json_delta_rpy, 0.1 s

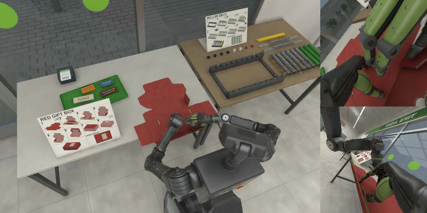R 396 -43 82, 24 67 -71, 23 67 71, 69, tips 13 5 124, 21 90 126, 4 90 125, -12 91 122, -27 89 109. L 463 22 19, -3 3 -100, -87 48 4, 88, tips 15 5 124, 21 -99 125, 4 -98 125, -12 -99 122, -27 -98 106. Base. Camera -155 415 1319, 51 -21 -83, -35 -94 2

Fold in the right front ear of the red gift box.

{"right": {"position": {"x": 16.1, "y": -13.3, "z": 11.6}, "grip": 0.73, "thumb": {"thumb_x": 1.2, "thumb_y": 0.5, "thumb_z": -0.2}}, "left": {"grip": 1.00}}
